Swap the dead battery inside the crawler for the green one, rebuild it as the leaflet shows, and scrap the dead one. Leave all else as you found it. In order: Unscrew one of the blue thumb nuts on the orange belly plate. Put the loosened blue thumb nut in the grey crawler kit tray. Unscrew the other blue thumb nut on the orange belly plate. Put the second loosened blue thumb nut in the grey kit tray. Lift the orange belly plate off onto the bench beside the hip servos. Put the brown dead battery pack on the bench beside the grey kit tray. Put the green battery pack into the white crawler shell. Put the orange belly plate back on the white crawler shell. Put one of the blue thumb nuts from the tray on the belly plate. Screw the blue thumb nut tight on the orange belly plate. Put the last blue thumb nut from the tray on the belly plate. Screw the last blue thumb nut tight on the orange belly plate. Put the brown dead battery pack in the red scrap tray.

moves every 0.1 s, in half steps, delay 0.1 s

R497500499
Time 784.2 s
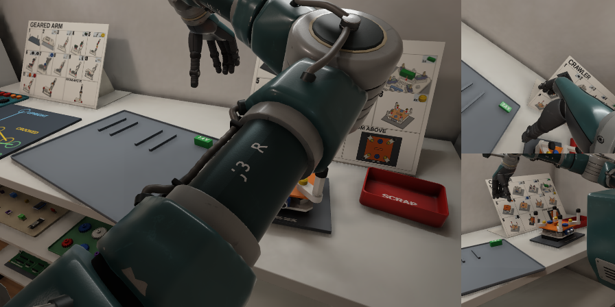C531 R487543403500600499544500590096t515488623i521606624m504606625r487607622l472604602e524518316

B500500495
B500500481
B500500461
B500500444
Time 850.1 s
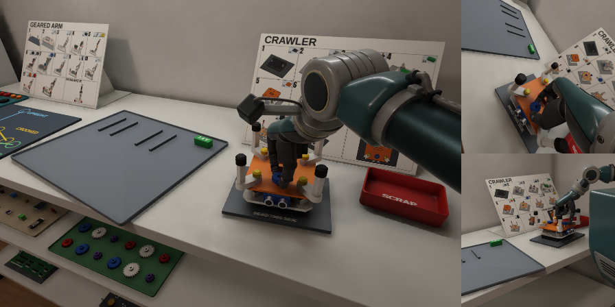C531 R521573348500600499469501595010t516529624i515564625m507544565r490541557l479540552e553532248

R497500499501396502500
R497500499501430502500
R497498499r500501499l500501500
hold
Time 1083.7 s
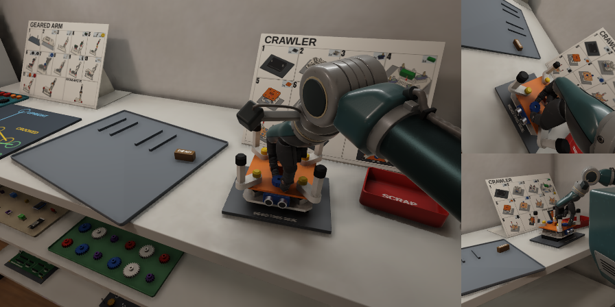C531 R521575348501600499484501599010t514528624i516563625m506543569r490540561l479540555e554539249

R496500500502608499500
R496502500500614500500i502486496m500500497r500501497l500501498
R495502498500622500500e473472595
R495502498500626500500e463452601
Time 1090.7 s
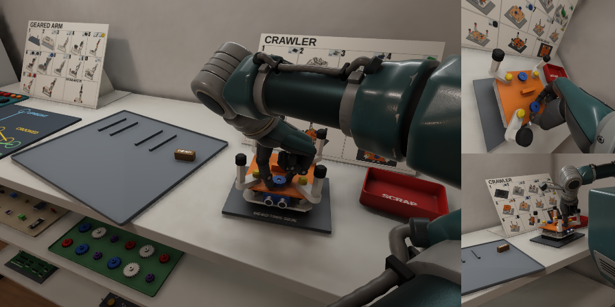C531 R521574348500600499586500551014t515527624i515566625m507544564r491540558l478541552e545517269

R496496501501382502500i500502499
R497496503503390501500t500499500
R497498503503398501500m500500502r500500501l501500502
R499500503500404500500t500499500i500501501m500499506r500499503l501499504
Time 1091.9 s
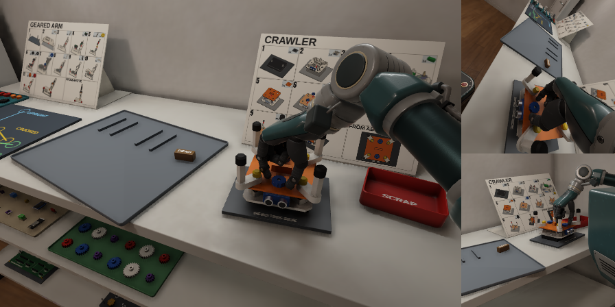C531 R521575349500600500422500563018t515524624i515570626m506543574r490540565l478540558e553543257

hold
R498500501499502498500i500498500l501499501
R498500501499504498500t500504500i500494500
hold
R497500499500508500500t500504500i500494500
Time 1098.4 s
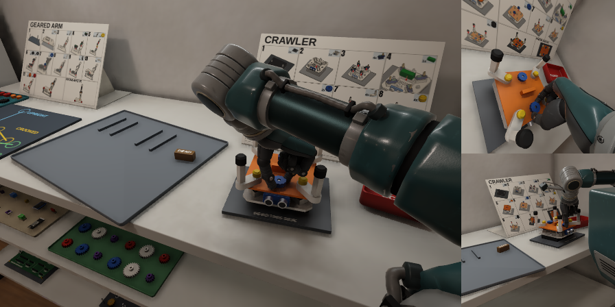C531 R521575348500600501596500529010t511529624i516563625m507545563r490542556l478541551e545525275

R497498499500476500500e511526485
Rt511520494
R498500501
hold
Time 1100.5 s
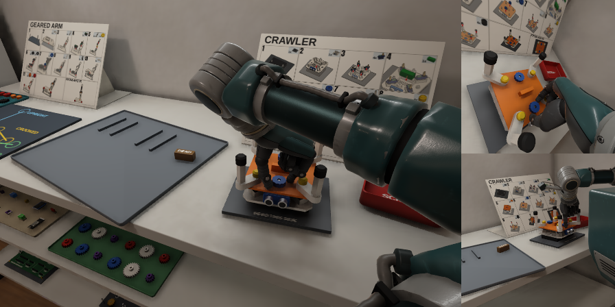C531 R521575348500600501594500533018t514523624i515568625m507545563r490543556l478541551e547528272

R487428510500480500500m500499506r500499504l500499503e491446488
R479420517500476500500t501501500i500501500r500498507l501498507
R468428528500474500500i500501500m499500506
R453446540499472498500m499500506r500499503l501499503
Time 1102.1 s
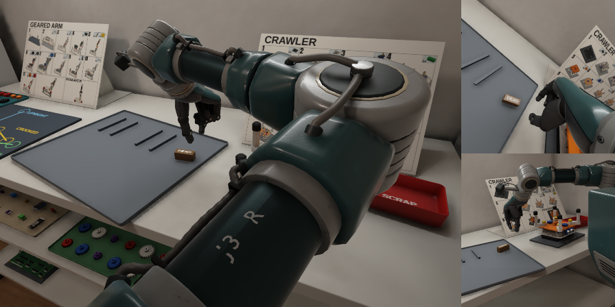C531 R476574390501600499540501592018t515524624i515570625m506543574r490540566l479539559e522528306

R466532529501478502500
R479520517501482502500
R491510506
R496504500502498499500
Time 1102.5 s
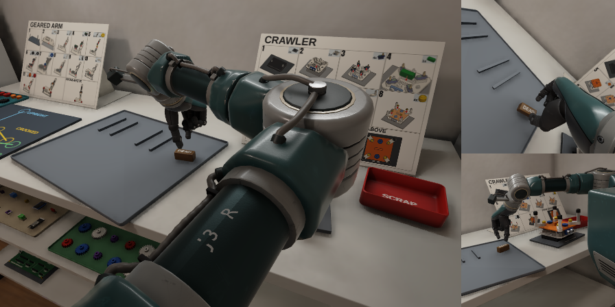C531 R470579395500600499527501596018t515524624i515570625m506543574r490540566l479539559e519532309

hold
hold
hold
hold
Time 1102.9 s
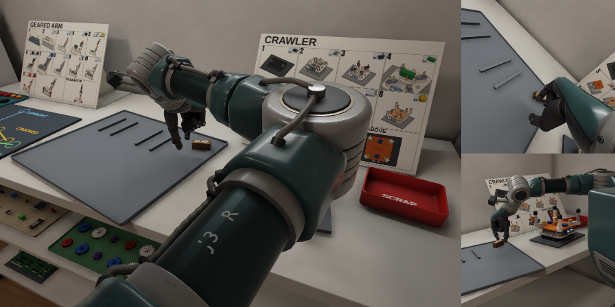C531 R470580395500600500526500596018t515524624i515570625m506543574r490540566l479539559e519533309

R499498498
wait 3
R511496513500492500500
R525492531500484500500
R539494549500478500500
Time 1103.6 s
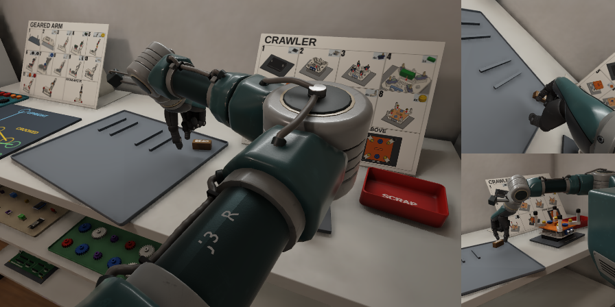C531 R470580396500600500524500597018t515524624i515570625m506543574r490540566l479539559e519533309

R541500555500474500500e495514504
R534504547500474500500e493514505
R523504532502480499500
R510502515502488499500
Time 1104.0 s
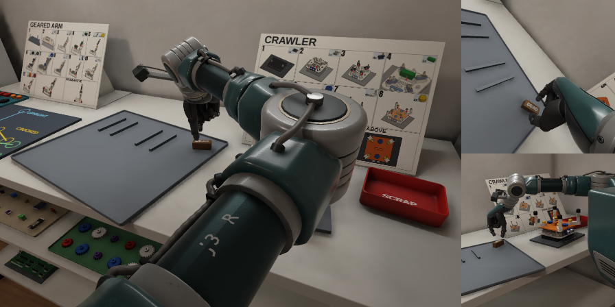C531 R479579406500600499508501600018t515524624i515570625m506543574r490540566l479539559e518535310

hold
hold
hold
R499512496500510500500
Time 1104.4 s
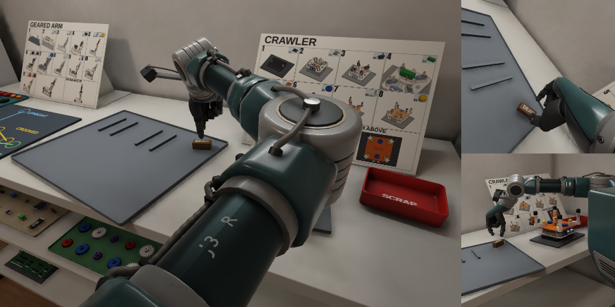C531 R480580408500600500502500600018t515524624i515570625m506543574r490540566l479539559e518536310

R498526494500518500500
R496532495500516500500
R497530497500510500500
R497526497
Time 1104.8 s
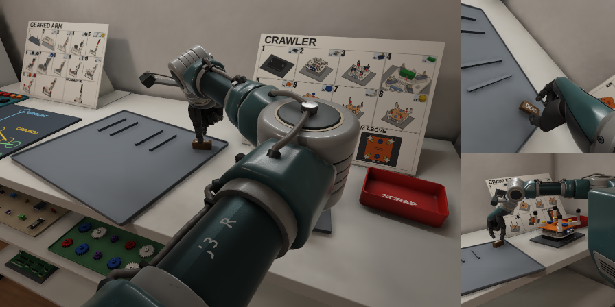C531 R480584408500600500511500599018t515524624i515570625m506543574r490540566l479539559e518538310

R497520499
hold
R499502498
hold
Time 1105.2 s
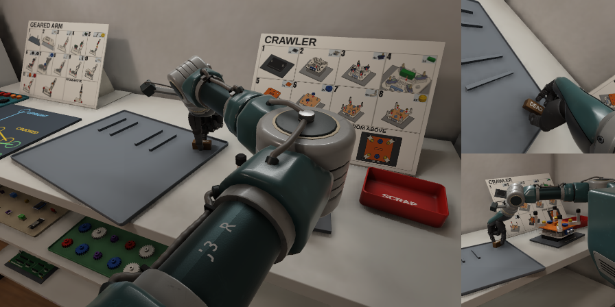C531 R480588408500600500513500599018t515524624i515570625m506543574r490540566l479539559e518540310

hold
Rt500502500i500498500
Rt500507500i500493500
Rt500511500i500489500
Rt500501500i500498500
Rt501506498i501494498m500500498r500500499l500500499
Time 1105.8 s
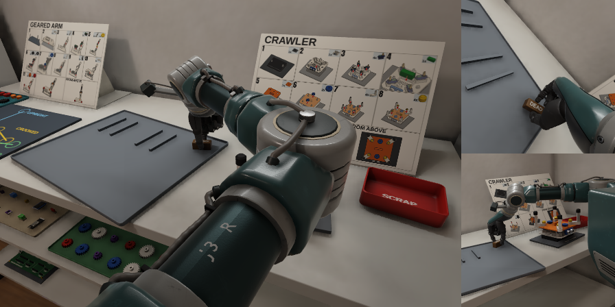C531 R480588408500600500513500599009t515530624i515564625m506543574r490540566l479539559e518540310

Rt501511497i502490497m500500497r500500497l501500497
R499496498t501514496i502488496
R499478498t501512497m500500497r500500497
R503456497t501512497i502487496m500500497r500500497l501501498
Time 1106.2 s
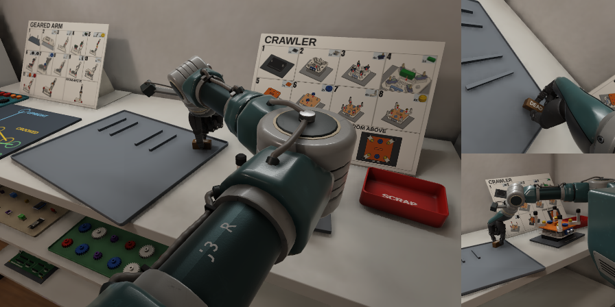C531 R480588408500600499513500599006t515532624i516562625m506543572r490540563l479539557e518539310

R515432490i501488496m500500497l501501498e512462487
R533416480m500500497r500500497l500500498
R553412470m500500497r500500497l500500498
R567420463
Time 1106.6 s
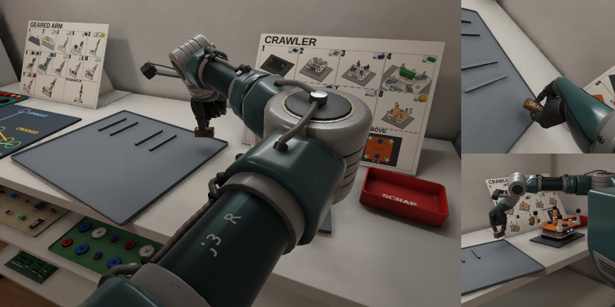C531 R483576406500600500513500599006t515532624i515562625m506543568r490540560l479540555e520533308

R579430460m500500497r500501498l500501498
R586440455e548476448
R589450454
R592458450m500501498r500501499l500501499
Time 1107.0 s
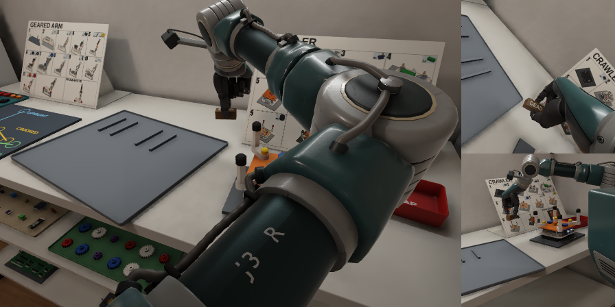C531 R499561398500600500513500599006t515532624i515562625m506544565r490541558l479540552e529527299

R595464452
R597472451500500500500
R597478451m500501499r499501499e539500441
R597484451
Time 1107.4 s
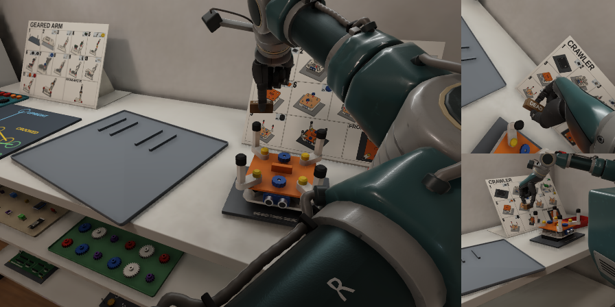C531 R519554388500600500513500599006t515532624i515562625m506545563r490541557l478541551e539526287

R599486450
R598494448
R599498450
R599502450e521510451
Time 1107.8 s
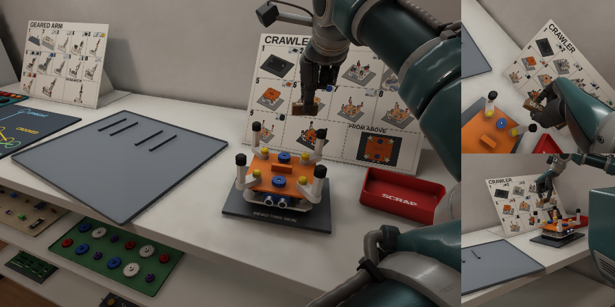C531 R540551377500600500513500599007t515532624i515562625m506545562r490542556l478541551e546528275

R599510450
R596516449
R595526452
R591536453
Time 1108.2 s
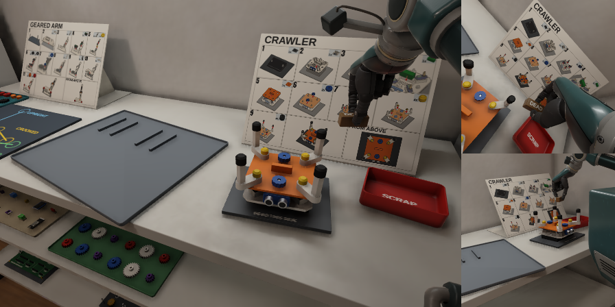C531 R560553367500600500513500599007t515532624i515562625m506545562r490542556l478541551e550531265

R586550457
R577562461e509532475
R557570469e507528476
R537570479e505530481
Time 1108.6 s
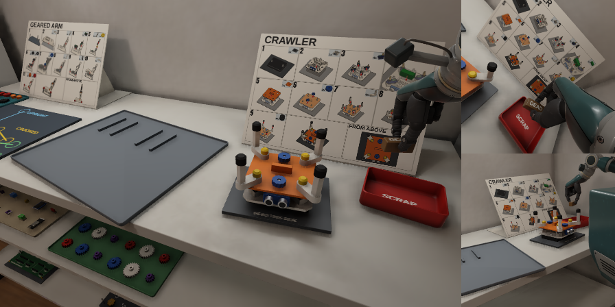C531 R580565357500600500513500599007t515532624i515562625m506545562r490542556l478541551e553538257

R515554490e503528490
R505540496
R498518501
hold
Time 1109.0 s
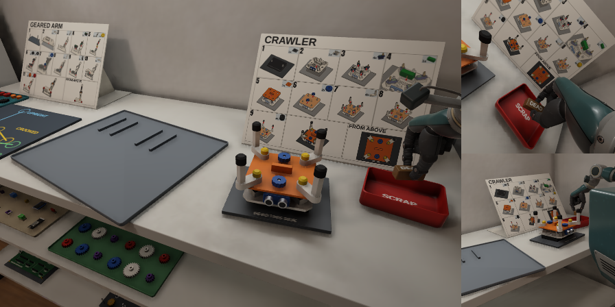C531 R584575355500600500513500599007t515532624i515562625m506545562r490542556l478541551e553542256

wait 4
R496498500
hold
hold
hold
R497518499
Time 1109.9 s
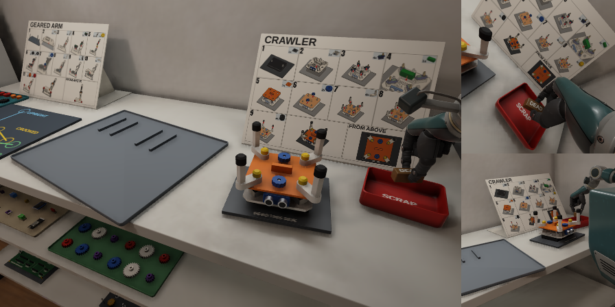C531 R584576355500600500513500599007t515532624i515562625m506545562r490542556l478541551e553542256

R497540499
R497552499
R497546499
R497536499
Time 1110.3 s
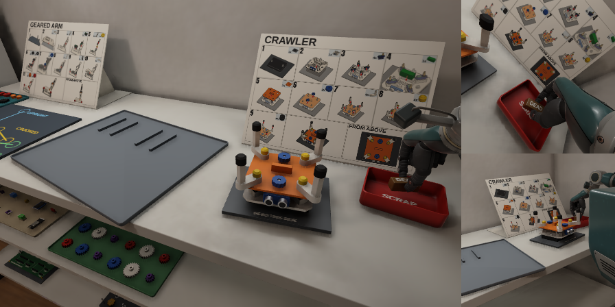C531 R584584355500600500513500599007t515532624i515562625m506545562r490542556l478541551e553547255

R497526499
R497514499
hold
hold
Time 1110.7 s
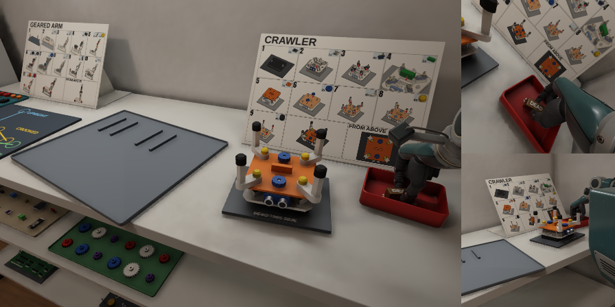C531 R584588355500600500513500599007t515532624i515562625m506545562r490542556l478541551e553548254

Rt500509497i501491497r500501499
Rt500503499i500497499r500501500
Rt500499500i500501500r500499500
Rt500499500i500501500r500499500
Rt500498500i500502500
Rt500497500i500502500
Rt500493500i500506500m500500502r500500501l500499501
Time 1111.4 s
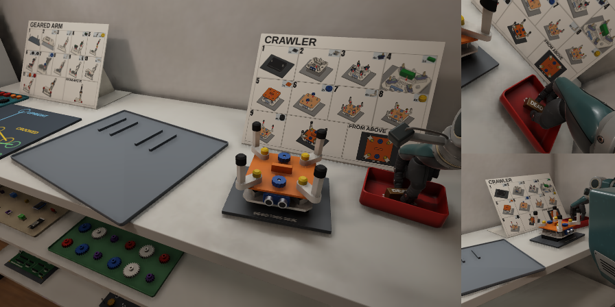C531 R584589354500600500513500599010t515530624i515564625m506545562r490542556l478541551e553549254

Rt500490500i500509500r500499504l501498503
Rm500498507l500498505
Rm500498508r500499506
Rm500499508r500500505l500500502
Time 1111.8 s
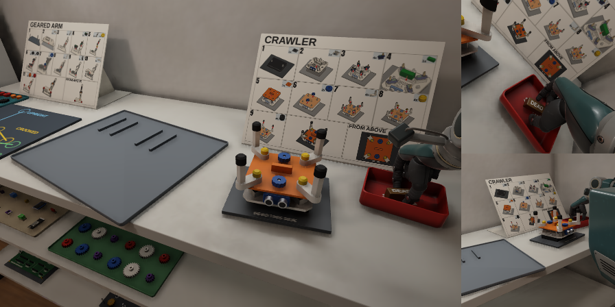C531 R584589354500600500513500599022t515521624i515572625m506545565r490541559l479539554e553549254

Rm500500505r500500504l501500502
R496494501
R496476501r500500502
R498452501l500500502
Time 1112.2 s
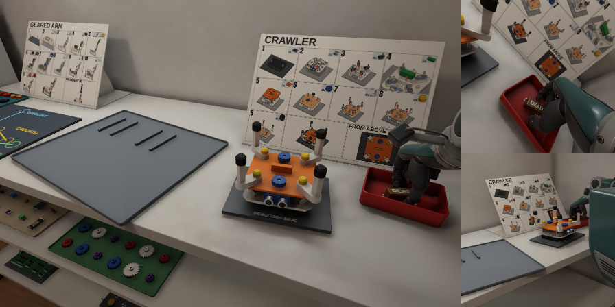C531 R584589354500600500513500599024t515519624i515574625m506543573r490540565l479539557e553548254

R497420499e500460506
R496400500
R496394500
R496406500
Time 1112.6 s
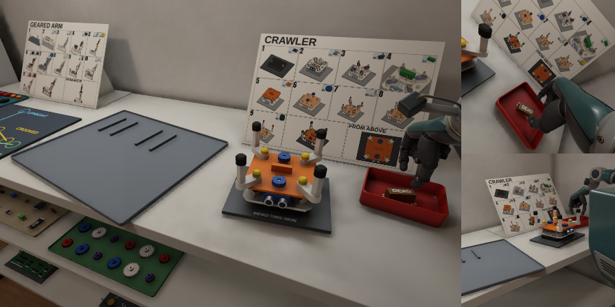C531 R584575355500600500513500599024t515519624i515574625m506543574r490540566l478539559e553541256

R496430500
R496454500
R497478499
hold
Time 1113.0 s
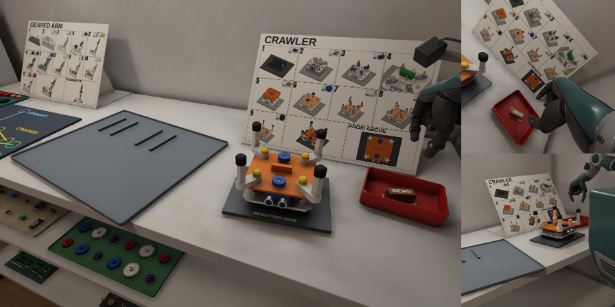C531 R584560355500600500513500599024t515519624i515574625m506543574r490540566l478539559e552535258

hold
hold
hold
hold
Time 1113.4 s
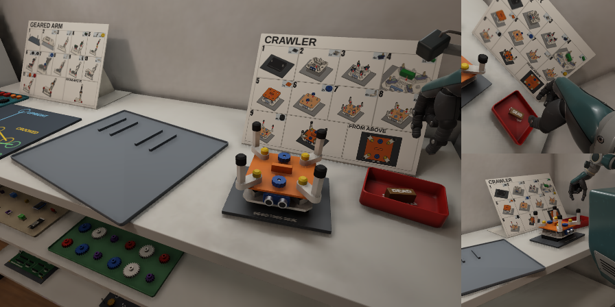C531 R584559355500600500513500599024t515519624i515574625m506543574r490540566l478539559e552534259

hold
hold
hold
hold
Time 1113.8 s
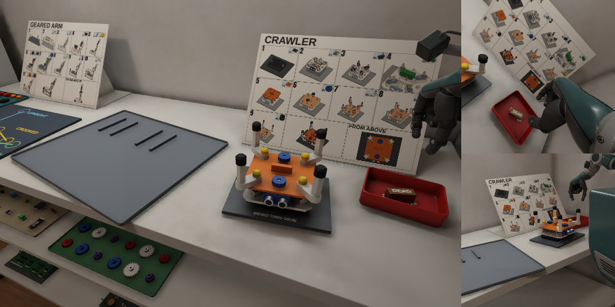C531 R584559355500600500513500599024t515519624i515574625m506543574r490540566l478539559e552535259

done
